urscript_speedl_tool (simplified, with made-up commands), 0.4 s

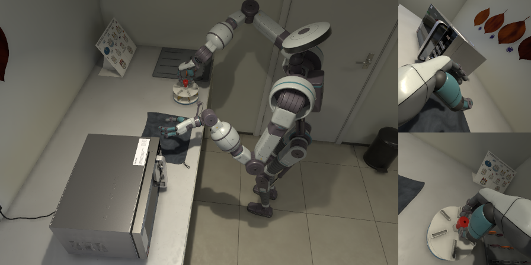R -70 1296 1681, 0 100 -1, -93 0 37, 29, tips 20 31 152, 34 80 154, 9 80 153. L -169 1248 1212, -90 26 36, 37 0 93, 56, tips 21 -20 153, 34 -96 154, 9 -96 154. Base. Camera 1439, 1 73 68, 100 -2 0

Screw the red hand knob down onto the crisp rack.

right: speedl(in_tool([-0.003, 0.001, 0.002, 0.00, 0.01, 1.80]), a=5)
right: rq_move(225)
right: set_thumb([0.000, 0.000, 0.000])
right: set_index([0.000, 0.000, 0.000])
right: set_middle([0.000, 0.000, 0.000])
left: speedl(in_tool([0.000, 0.000, 0.000, 0.00, 0.00, 0.00]), a=5)
left: rq_move(135)
left: set_thumb([0.000, 0.000, 0.000])
left: set_index([0.000, 0.000, 0.000])
left: set_middle([0.000, 0.000, 0.000])
set_base([0.000, 0.000, 0.000])
